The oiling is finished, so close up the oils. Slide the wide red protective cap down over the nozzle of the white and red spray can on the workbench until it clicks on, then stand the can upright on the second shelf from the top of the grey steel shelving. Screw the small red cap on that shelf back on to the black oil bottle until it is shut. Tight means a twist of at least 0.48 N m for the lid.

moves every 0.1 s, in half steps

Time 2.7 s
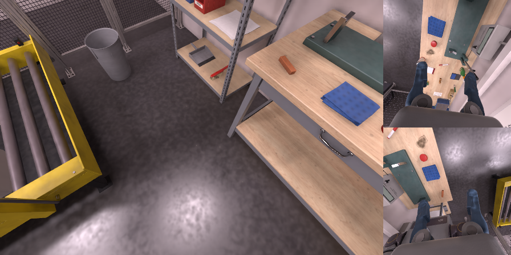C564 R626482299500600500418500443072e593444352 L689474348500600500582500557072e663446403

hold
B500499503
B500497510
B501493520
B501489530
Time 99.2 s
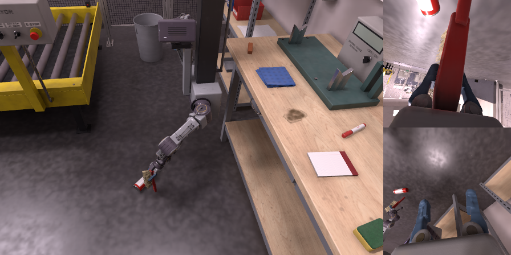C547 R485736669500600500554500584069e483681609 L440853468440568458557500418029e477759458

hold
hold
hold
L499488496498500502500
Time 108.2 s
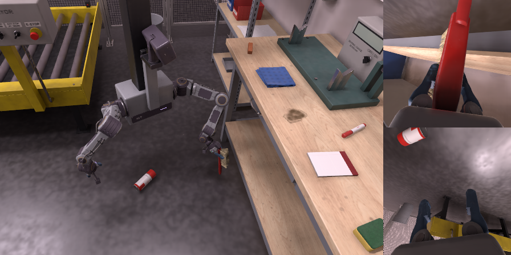C547 R371812451486588545441529424069e412712448 L564834499574555461546500589029e554751545

R560724504497384483500e541644463
R580722530496386475500e535646476
R597714558495390469500e526646488 Le500498500
R614696581492398464500e518642501
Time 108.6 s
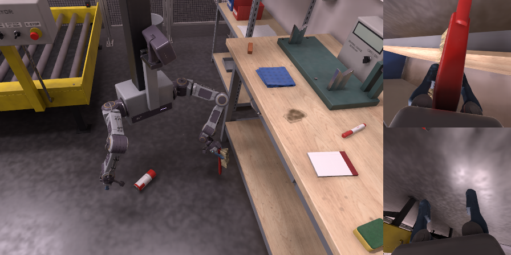C547 R384849456474591532503533406069e418737442 L564834499574555461546500589029e554751545

R623674597491408460500e510636512
R630646606489418459500e504628521
R627618610487428461500e499618528
R621590607486438465500e494606533
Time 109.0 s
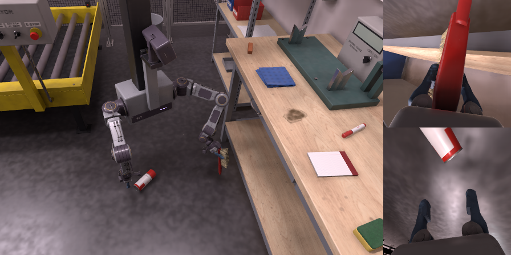C547 R405873474484597517552523418069e419759445 L564834499574555461546500589029e554751545

R611568597483448469500e490596535
R597548582482456475500e488584536
R584534567483464479500e486572534
R568522555487472483500e486558532
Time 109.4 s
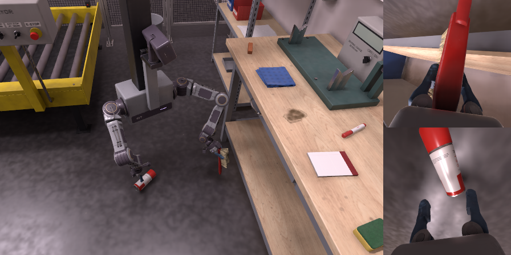C547 R421881487495600506573507432069e417774451 L564834499574555461546500589029e554751545

R552514542488480488500e487546526
R537508531489486492500e488534520
R523504518
R513502508496496497500
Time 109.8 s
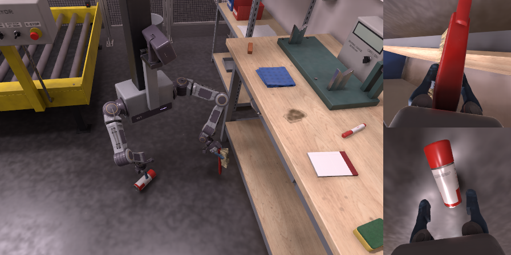C547 R426883492499600500579501438069e416780455 L564834499574555461546500589029e554751545

hold
R502500500
hold
hold
R500508500500500500503
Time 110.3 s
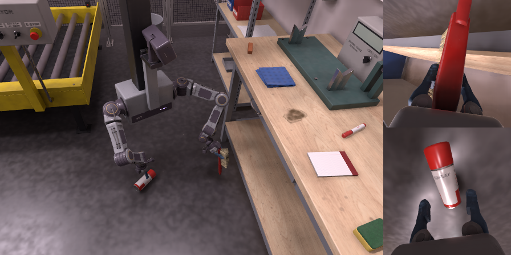C547 R427883493500600500579500438069e416781455 L564834499574555461546500589029e554751545

R500516498
R498526498
R499534496
R497540495e495524519
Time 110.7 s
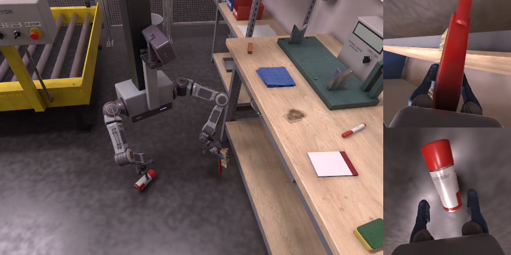C547 R427887492500600500579500438072e416783457 L564834499574555461546500589029e554751545

R496544497
R496544497
R496542497
R496542497
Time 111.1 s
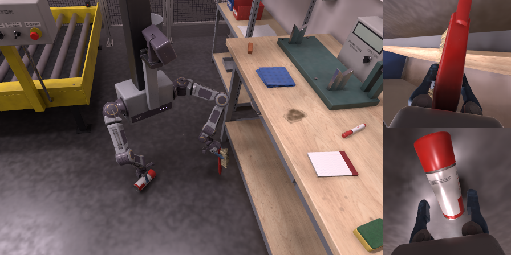C547 R426895492500600500579500438072e415787461 L564834499574555461546500589029e554751545

R498542500
R500544502
R500544502
R502540500
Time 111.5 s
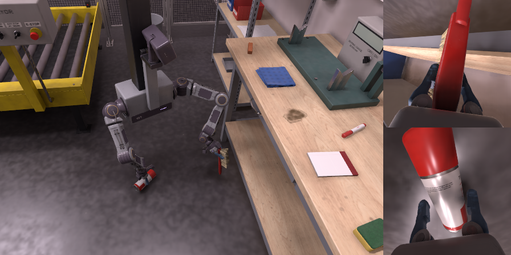C547 R426903492500600500579500439072e416792466 L564834499574555461546500589029e554751545

R502536498
R502528498
R500520500
R500512500
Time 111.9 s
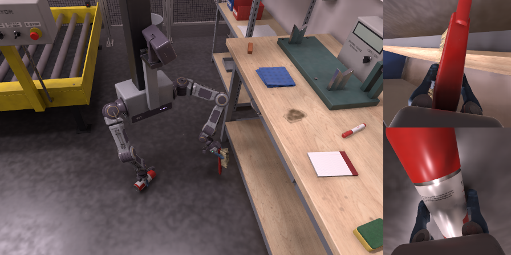C547 R426907492500600500579500438072e416795471 L564834499574555461546500589029e554751545

hold
hold
hold
R500500500500500500492
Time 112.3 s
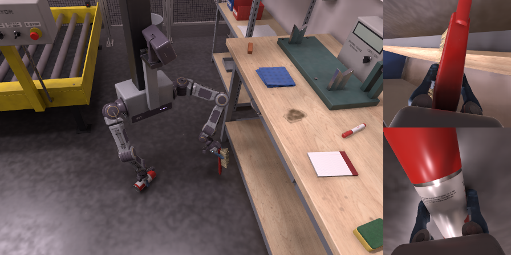C547 R426908492500600500579500438072e416796472 L564834499574555461546500589029e554751545

hold
hold
hold
hold
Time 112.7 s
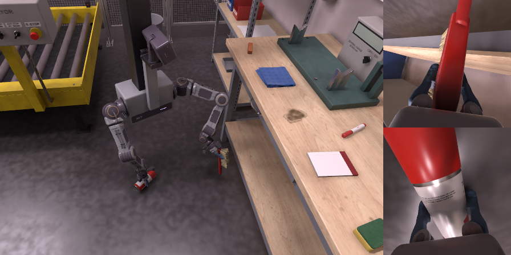C547 R426908492500600500579500438069e416796472 L564834499574555461546500589029e554751545

R500500502500500500493
hold
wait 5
R500498502
R500494502
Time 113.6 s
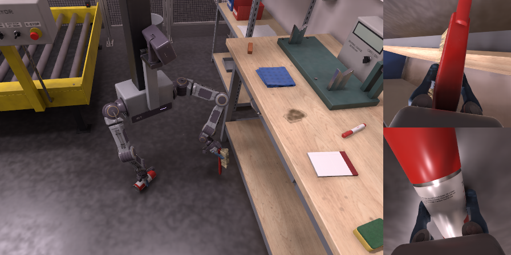C547 R426908492500600500579500438069e416796472 L564834499574555461546500589029e554751545

R500488502
R500482500e493490481
R500478498
R500478498
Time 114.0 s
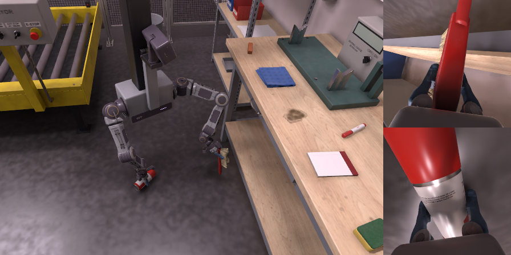C547 R426905492500600500579500438069e415794469 L564834499574555461546500589029e554751545

R500480498
R500486500
R500490500
hold
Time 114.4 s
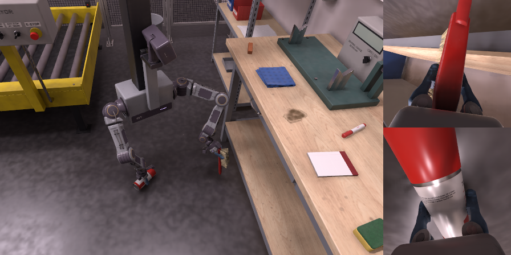C547 R426903492500600500579500438069e415793467 L564834499574555461546500589029e554751545

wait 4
R502500498
hold
hold
R500498498
hold
hold
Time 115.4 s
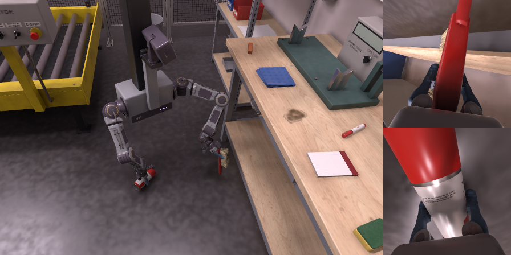C547 R426903492500600500579500438069e415793467 L564834499574555461546500589029e554751545

R500492498
R500486498
R500476498
R501468496
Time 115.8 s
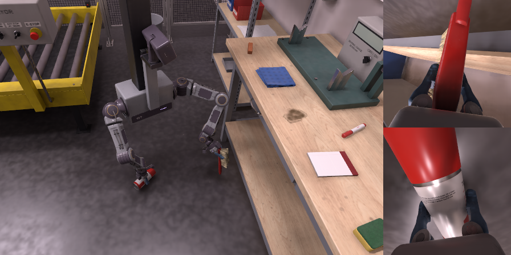C547 R426900492500600500579500438069e415791465 L564834499574555461546500589029e554751545

R501462496
R501462496
R499462496
R499464496
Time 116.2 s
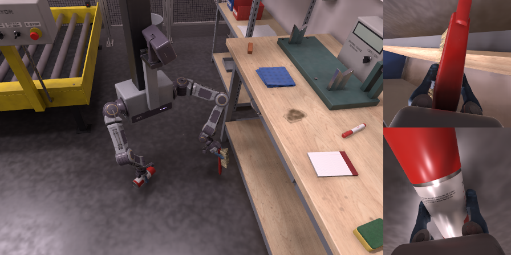C547 R426894491500600500579500438069e415787461 L564834499574554461546500589029e554751545

R498466498
R498468498e491482480
R498474498
R500480498
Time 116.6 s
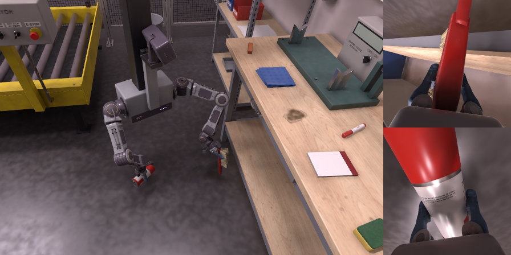C547 R425889491500600500579500438069e414784457 L564834499574555461546500589029e554751545

R500488498
hold
hold
hold
B499501499
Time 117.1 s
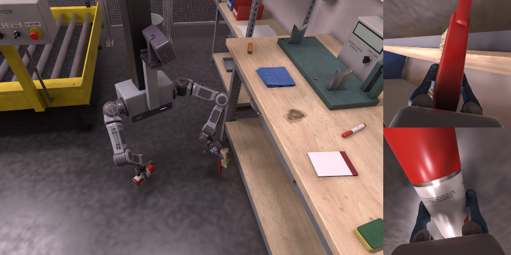C547 R425888490500600500579500438069e414783456 L564834499574555461546500589029e554751545

B495502498
B490504496
B485506494
B480509492
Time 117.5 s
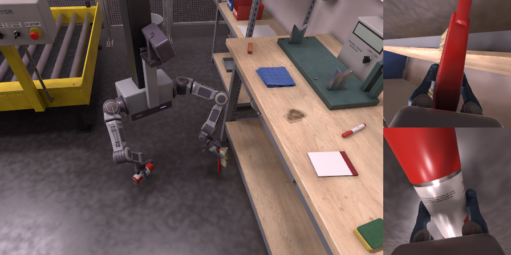C547 R424888495500600500578500437069e413783461 L563834502574554460547500588029e553751548

B476511489
B471513487
B466515486
B462517484
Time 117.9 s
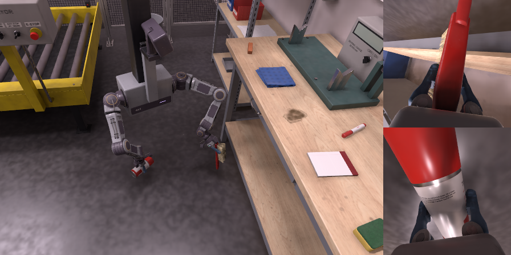C547 R420888510500600500575500434069e408783475 L560834511572554457551500586029e552751557

B458519482
B454521480
B450523478
B447524477
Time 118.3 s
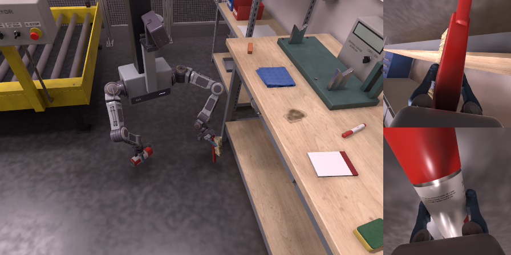C547 R416888534500600500571500430069e402783498 L555834527569555453556500583029e550751572

B444526476
B441527475
B439528474
B437529473
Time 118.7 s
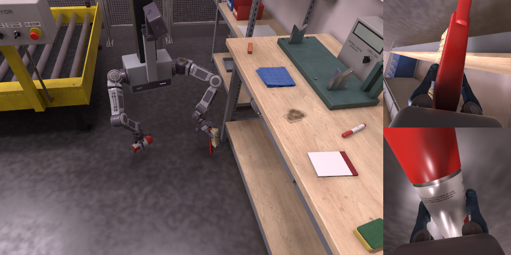C547 R412888564500600500566500424069e396783529 L550834546566555448562500578029e549751591

B436530472
B434531471
B433531471
B432531471
